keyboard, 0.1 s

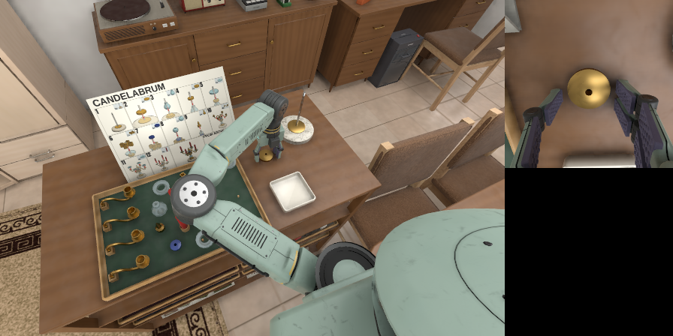R 68 743 550, 0 100 0, 93 0 37, 68. Base. Camera 763, 1 83 55, 100 -2 0

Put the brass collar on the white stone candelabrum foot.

> a1 w2
